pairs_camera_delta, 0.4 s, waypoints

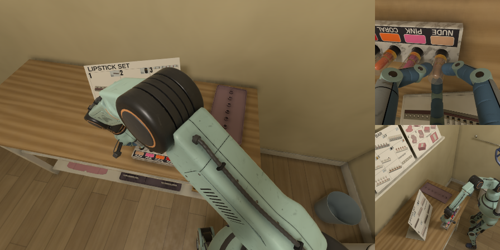R -211 74 754, 21 42 88, -74 -52 43, 16, tips 0 -17 146, 14 8 145, -14 7 146. Base. Head -3 56. Camera 746, 0 -56 -83

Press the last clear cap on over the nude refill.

position x=+0 y=-1 z=+0 rotation rx=-0.1 ry=+0.1 rz=+0.0 grip=-15 thumb thumb_x=-1 thumb_y=+12 thumb_z=-6 index index_x=-13 index_y=-7 index_z=-6 middle middle_x=+14 middle_y=-10 middle_z=-9 | base forward=+0 left=+0 turn_left=+0.0
